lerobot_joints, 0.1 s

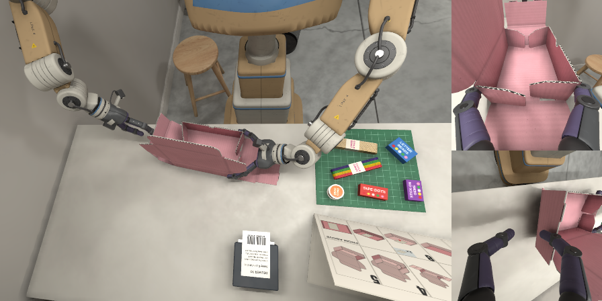R joints 93 68 -116 93 -51 21 36, 365 -382 896, 7 43 -90, 13 89 44, 43, tips 0 -29 146, 0 30 147. L joints 62 2 -113 40 -7 45 145, 413 -77 843, -14 -88 -45, -99 15 0, 126, tips 0 80 141, 0 -78 142. Torso joints 552. Base. Camera 659 20 1573, -33 -16 -93, -8 99 -15
{"right_j1.pos": 92.8, "right_j2.pos": 68.3, "right_j3.pos": -115.8, "right_j4.pos": 93.4, "right_j5.pos": -51.2, "right_j6.pos": 20.7, "right_j7.pos": 35.9, "right_grip.pos": 34, "right_thumb_x.pos": 0.0, "right_thumb_y.pos": -29.4, "right_thumb_z.pos": 145.8, "right_index_x.pos": 0.0, "right_index_y.pos": 30.3, "right_index_z.pos": 146.9, "left_j1.pos": 62.3, "left_j2.pos": 1.6, "left_j3.pos": -112.8, "left_j4.pos": 40.3, "left_j5.pos": -6.7, "left_j6.pos": 45.4, "left_j7.pos": 144.8, "left_grip.pos": 100, "left_thumb_x.pos": 0.0, "left_thumb_y.pos": 80.4, "left_thumb_z.pos": 141.4, "left_index_x.pos": 0.0, "left_index_y.pos": -78.2, "left_index_z.pos": 141.8, "t1.pos": 551.5, "forward.pos": 0.0, "left.pos": 0.0, "turn_left.pos": 0.0}

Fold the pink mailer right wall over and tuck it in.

{"right_j1.pos": 93.6, "right_j2.pos": 67.3, "right_j3.pos": -114.4, "right_j4.pos": 96.3, "right_j5.pos": -52.3, "right_j6.pos": 19.1, "right_j7.pos": 39.5, "right_grip.pos": 36, "right_thumb_x.pos": 0.0, "right_thumb_y.pos": -29.1, "right_thumb_z.pos": 145.6, "right_index_x.pos": 0.0, "right_index_y.pos": 31.2, "right_index_z.pos": 147.2, "left_j1.pos": 61.6, "left_j2.pos": 1.1, "left_j3.pos": -112.9, "left_j4.pos": 39.2, "left_j5.pos": -6.5, "left_j6.pos": 45.6, "left_j7.pos": 144.6, "left_grip.pos": 100, "left_thumb_x.pos": 0.0, "left_thumb_y.pos": 54.8, "left_thumb_z.pos": 149.3, "left_index_x.pos": 0.0, "left_index_y.pos": -39.1, "left_index_z.pos": 150.0, "t1.pos": 551.1, "forward.pos": 0.0, "left.pos": 0.1, "turn_left.pos": 0.0}
